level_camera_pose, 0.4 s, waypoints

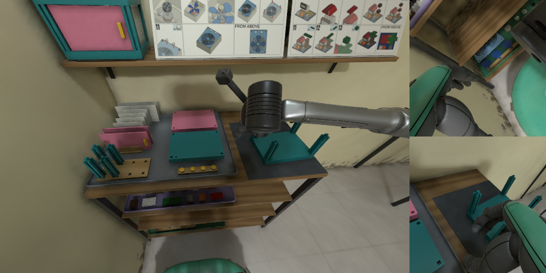R 121 292 320, -21 93 29, 76 -3 65, 36, tips 15 21 124, 23 72 125, 6 72 125, -10 40 66, -22 39 60. L -248 813 -108, -7 100 3, 1 3 -100, 96, tips 15 12 123, 21 -106 124, 4 -106 125, -13 -107 122, -28 -104 102. Base. Head -6 36. Camera 1281, 1 70 72, 100 -2 0
R530573330479593529576497565036t500500500i500500500m500500500r500500500l500500500 L438703223493600503501503400096t500500500i500500500m500500500r500500500l500500500 B500500500 E500500

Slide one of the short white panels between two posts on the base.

R504573330492599512542493591036t500501500r500500499
